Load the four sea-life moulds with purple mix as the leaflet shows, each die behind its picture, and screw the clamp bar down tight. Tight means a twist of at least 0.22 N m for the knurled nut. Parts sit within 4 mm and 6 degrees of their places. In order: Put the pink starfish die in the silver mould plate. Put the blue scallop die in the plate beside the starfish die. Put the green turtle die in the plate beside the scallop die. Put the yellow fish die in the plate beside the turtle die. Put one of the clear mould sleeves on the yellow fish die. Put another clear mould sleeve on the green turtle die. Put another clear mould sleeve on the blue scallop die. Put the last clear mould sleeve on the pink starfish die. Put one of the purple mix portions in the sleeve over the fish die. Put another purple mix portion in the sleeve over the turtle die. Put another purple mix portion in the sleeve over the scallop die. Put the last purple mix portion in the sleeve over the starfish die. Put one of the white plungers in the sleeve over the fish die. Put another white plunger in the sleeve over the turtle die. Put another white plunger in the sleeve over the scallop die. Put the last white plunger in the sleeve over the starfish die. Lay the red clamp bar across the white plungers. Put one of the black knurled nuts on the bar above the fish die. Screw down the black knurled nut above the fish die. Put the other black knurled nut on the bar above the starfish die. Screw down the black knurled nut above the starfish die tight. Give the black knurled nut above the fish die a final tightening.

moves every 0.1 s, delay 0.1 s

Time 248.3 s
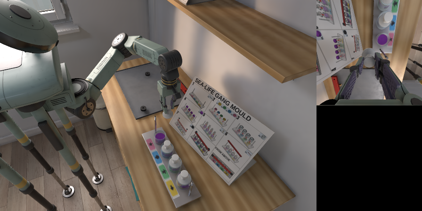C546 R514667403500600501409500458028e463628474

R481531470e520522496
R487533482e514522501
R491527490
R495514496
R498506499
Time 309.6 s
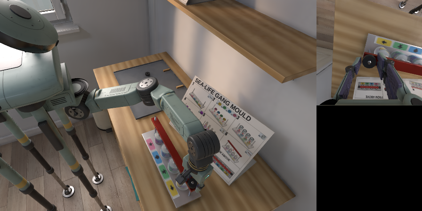C546 R535680323500600500430500572043e495639402

R500500500500439500500e499497500
R500500500500440500500
R500500500500439500500
R500500500500438500500
R500500500500439500500
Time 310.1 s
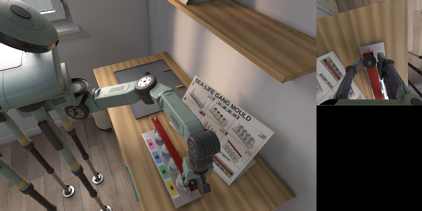C546 R535680323500600500404500470043e494637402

R500500500500439500500
R500500500500439500500
R500499500500439500500
R500500500500440500500
R500500500500440500500
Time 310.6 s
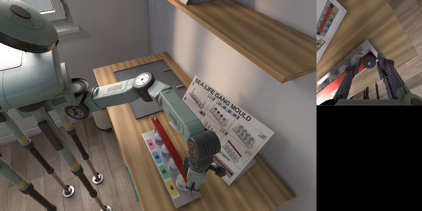C546 R535680323500600501483501401043e493633401

R500500500500439500500e497496501
R500500500500439500500e502504501
R500500500500438500500
R500500500500439500500
R500500500500440500500
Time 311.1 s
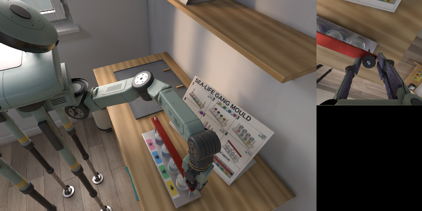C546 R535680323499600500580501440043e492632401

R499500500500444500500
R500500500500463500500
hold
hold
hold
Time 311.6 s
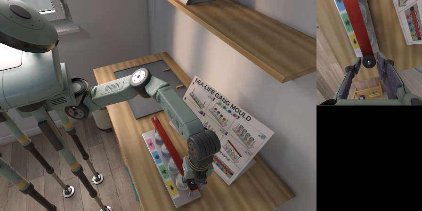C546 R535680323500600500599500512043e491628401

R500500501500524500486
R500500501500549500500
R500500500500560500500
R500500499500561500500
R500500500500561500500
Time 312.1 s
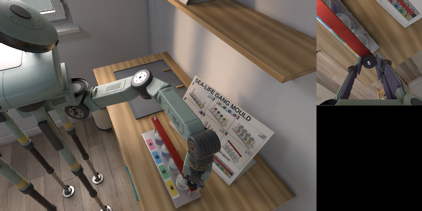C546 R535680323499600500591500459033e492631402

R501500500500560500500
R501500500500561500500
R501500500500560499500
R501500500500560500500
R501500500500560500500
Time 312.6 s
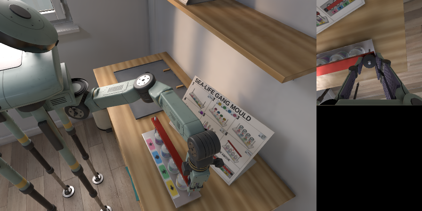C546 R535680323500600501504501400031e494635402

R501500499500562500500
R501500499499562500500
R500500499499561500500
R500500499499560500500
R500500499500561500500
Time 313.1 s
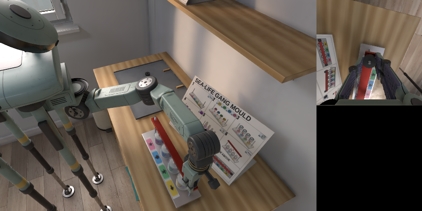C546 R535680323500600500413500451031e495639402

R500500499500561500500
R500500500500561500500
R500500500499560500500
R500500500500561500500
R499500500500562500500
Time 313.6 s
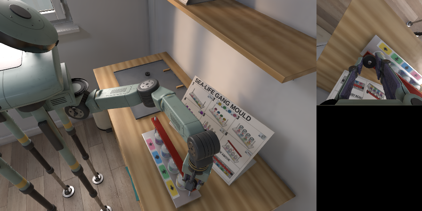C546 R535680323500600500416500554031e496642401

R499500500500561500500
R499500500500561500500
R500500500500560500500
R500500500500560500500
R500500501500561500500
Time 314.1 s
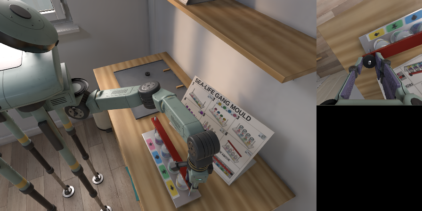C546 R535680323500600500511500599031e497644401

R500500501500557500500
R500500501500537500500
hold
R500500501500502500500
hold
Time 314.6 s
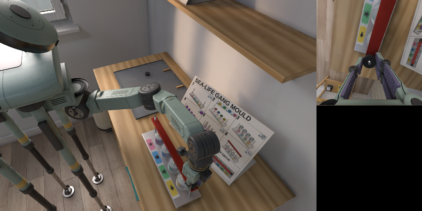C546 R535680323500600500577500564031e497645401

R500500501500500500511
hold
hold
hold
R500499500
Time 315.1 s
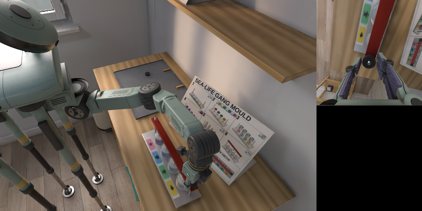C546 R535680323500600500577500564043e497645401

R500490500
R500479501500499500500
R499462504500498500500
R498452509500495500500
R494458522500489500500
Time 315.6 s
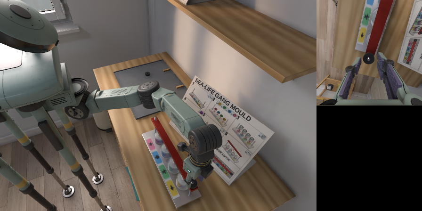C546 R535671324500600500576500565042e496641400

R491474537500483500500
R488491552500477500500e503500554
R486503559500473500500e498499565
R485509562500471501500e490493571
R484511564500470501500e484493570
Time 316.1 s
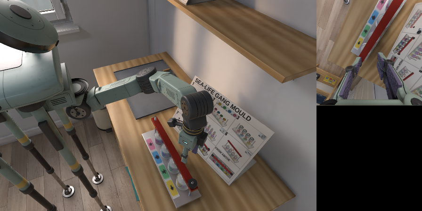C546 R530660344501600499551500586042e494635419

R484512563500470501500
R485512562500471502500
R485512563500471502500
R484511562500472501504
R484512563501471501500
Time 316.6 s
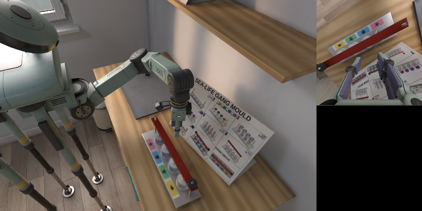C546 R522665376501600499501501600042e483635453

R485512561500471501500
R485512562500471501500
R485512563500471501500
R484511563500471501500
R484511562500471501500
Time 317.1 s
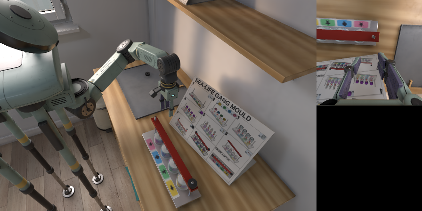C546 R514671409501600499451501587046e463638479

R485511562501471501500
R485511563501471501500e449504525
R485511562501471501500
R485511561500472501500e448500516
R485511561500471500500e450498511
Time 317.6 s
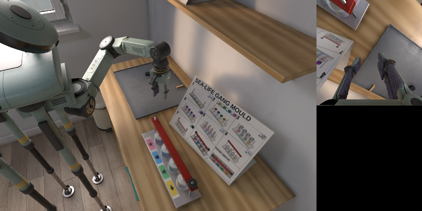C546 R506677441501600500414501550046e437641494

R485511561501472500500
R485511561501472501500
R485511561500471500500
R485510562500471500500
R484510563501471500500
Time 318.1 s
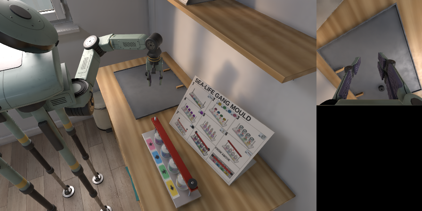C546 R498683473500600499400500501046e413643499

R485511561501472500500
R485512562501471500500
R485513561501471500500
R485515561501472500500
R487522554501475500500
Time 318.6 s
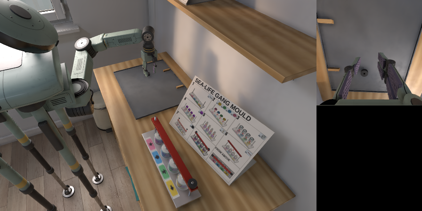C546 R490689506501600500413500450046e401646499

R490527544501479500500
R493527531501485500500
R496523520501491500500
R499514509501496500500
R500506503
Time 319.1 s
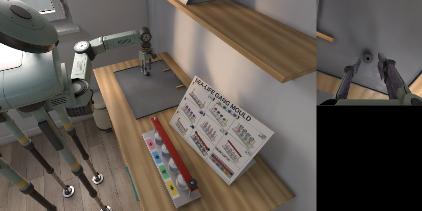C546 R484701527500600500435500424046e399652500

hold
R500500500500500500500
hold
hold
R501505499
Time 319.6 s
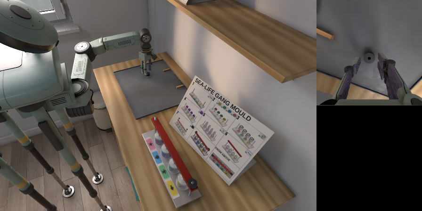C546 R484703528500600500436500423046e399653500

R501511499
R500514499
R500512500500500500480
R500508501
hold
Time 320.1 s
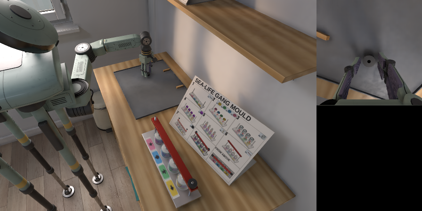C546 R484708527500600500436500423045e398655501

hold
hold
R501490497500499500500
R501479492500496500495
R503467480500489500500
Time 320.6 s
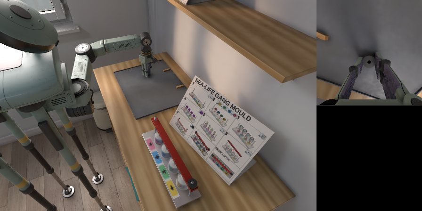C546 R485707527500600500436500423031e399655501

R504461467500482500500
R506464452500476500500
R507472443499471500500
R507479439499468500500
R507481438499467500500
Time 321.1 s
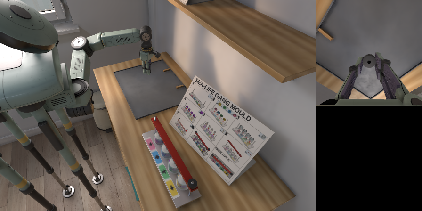C546 R487690508500600501466501406031e398643498

R507481436499467500500e510475492
R508481436499467500500e515483495
R508482436498466500500e520493499
R508483438498467500500e524493498
R508481436499466500500e530492497
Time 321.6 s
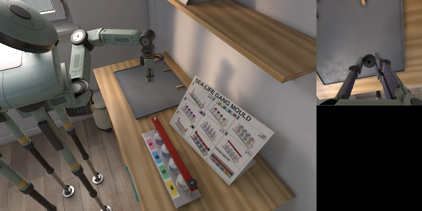C546 R491680475500600501525501403031e404632495

R508481437499467500500e535494497
R508481436499466500500e541495496
R508482437499467501500e544493492
R508482437499467501500e546490487
R508482437499467500500e550495485
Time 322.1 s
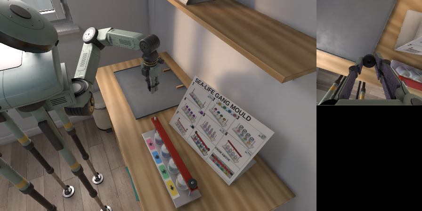C546 R495670442500600501576501435031e423628492

R508483437499467500500e551494481
R508487437499467500500e550492476
R507498444500470500500e544495477
R505512455500475499500e532497481
R504521471499484499500e518500489
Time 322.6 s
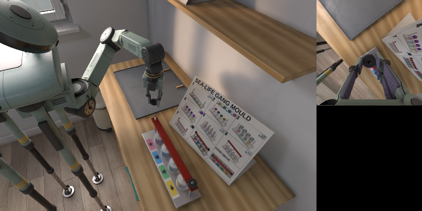C546 R499664410499600501599501487031e448624481

R502523484499491500500e514509497
R501516495499496500500e511515503
R501509499e508513504
Re504507502
hold
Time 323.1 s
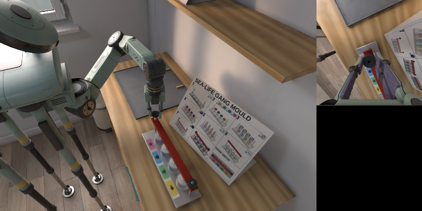C546 R500672402499600500600501503031e456628479

hold
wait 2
R500501500
R499502500
R499503500
R500505500
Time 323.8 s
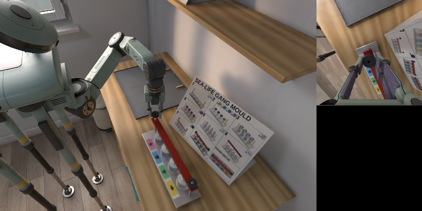C546 R500673402500600500600500503031e456628479

R500506500
R500506500
R500505501
R500505501
R500505500
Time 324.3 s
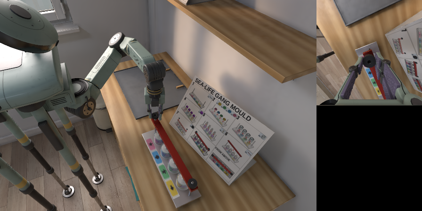C546 R500676402499600500600501503031e456629479

R500505500
R500505500
R500506500
R500505500
R500500500
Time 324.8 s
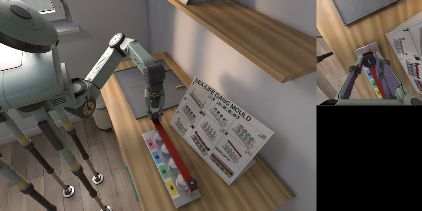C546 R500678402500600500600500503031e457630480

hold
hold
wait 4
R499500500500524500508
R499500501500548500500
R499500501500559500500e518532503
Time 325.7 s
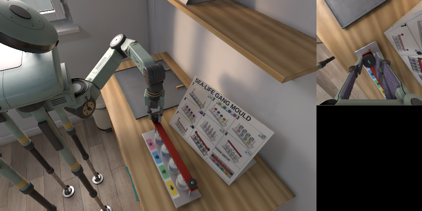C546 R500678402500600500598500481031e457632480

R499500501500560500500e511519501
R500500501500559500500e503506500
R500500501500559500500e501503500
R500500501500559500500e501502500
R500500501500559500500e501501500
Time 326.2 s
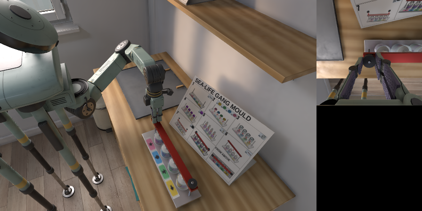C546 R500678402500600500529500404031e462640481

R500500501500559500500e500500500
R501500501500559500500e498497500
R501500501500560500500e498497500
R501500500500560500500e501501500
R501500500500559500500e500501501
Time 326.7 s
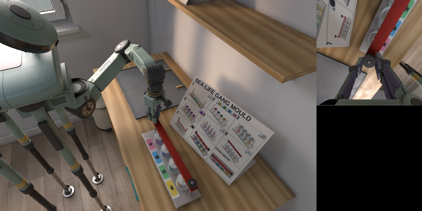C546 R500678402500600500431500428031e462640481

R501500500500560499500e500501500
R501500500500559499500e500501500
R501500500500560500500e499498500
R501500500500560500500e501502500
R501500499500559499500e501502500
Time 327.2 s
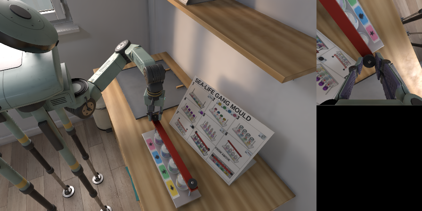C546 R500678402500600500404500527031e462640481

R500500499500560499500e499498500
R500500499500559500500e499497500
R500500499500559500500e500500500
R500500499500560500500e500501501
R500500499500560500500e502503500
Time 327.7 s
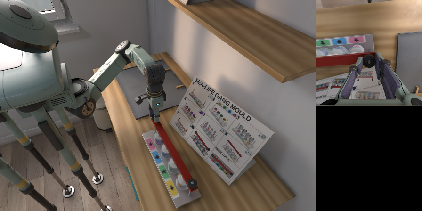C546 R500678402500600500479500598031e462640481

R500500499500559500500e501501500
R499500500500559500500e505509500
R499500500500551500514e505510500
R499500500500511500512
R500500500500467500500e487478501
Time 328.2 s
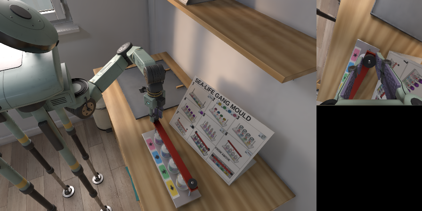C546 R500679402500600500568500573036e464643481

R500500500500444500500
R500500500500440500500
R500500501499440500500e489485499
R501500501499439500500e497499501
R500500500499439500500e500502501
